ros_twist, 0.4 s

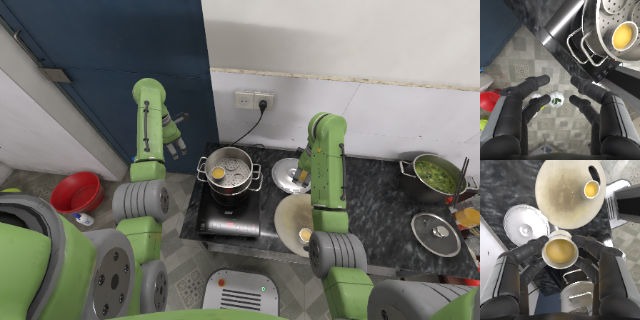R 492 -176 1030, 0 -1 -100, -93 38 0, 33, tips 19 -24 146, 18 25 146, -18 25 146, -18 -24 146. L 523 306 1061, -5 -6 -100, -69 -72 8, 31, tips 18 24 147, 18 -24 147, -18 -23 146, -18 24 147. Base. Camera 105 9 1671, 55 7 -83, 12 -99 0

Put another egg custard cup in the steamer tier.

right_twist: {linear: {x: 0.026, y: 0.167, z: 0.078}, angular: {x: 0.00, y: 0.00, z: -0.13}}
right_gripper: {position: 0.019}
right_thumb: {thumb_x: 0.000, thumb_y: 0.000, thumb_z: 0.000}
right_index: {index_x: 0.000, index_y: 0.000, index_z: 0.000}
right_middle: {middle_x: 0.000, middle_y: 0.000, middle_z: 0.000}
right_ring: {ring_x: 0.000, ring_y: 0.000, ring_z: 0.000}
left_twist: {linear: {x: 0.000, y: 0.000, z: 0.000}, angular: {x: 0.00, y: 0.00, z: 0.00}}
left_gripper: {position: 0.031}
left_thumb: {thumb_x: 0.000, thumb_y: 0.000, thumb_z: 0.000}
left_index: {index_x: 0.000, index_y: 0.000, index_z: 0.000}
left_middle: {middle_x: 0.000, middle_y: 0.000, middle_z: 0.000}
left_ring: {ring_x: 0.000, ring_y: 0.000, ring_z: 0.000}
cmd_vel: {linear: {x: 0.000, y: 0.000}, angular: {z: 0.000}}
